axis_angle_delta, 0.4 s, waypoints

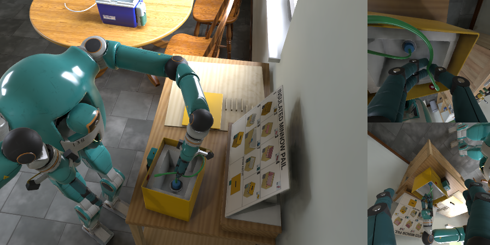R 404 -206 1223, 11 29 -95, -94 35 0, 126, tips 0 -75 146, 12 74 147, -12 74 147. L 529 57 1003, -12 -36 -92, 32 -89 31, 0, tips 0 9 147, 12 -8 148, -12 -8 147. Base. Camera 834 -400 1942, -34 54 -77, 84 54 0

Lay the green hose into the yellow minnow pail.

right position: 0.0 0.0 0.0
left position: 0.3 -1.1 -0.7; rotation: -0.13 -0.12 -0.98 9.0; thumb: 0.0 -0.8 -0.3; index: 0.0 0.6 -0.2; middle: 0.0 0.6 -0.2
base: 0.0 0.0 0.0
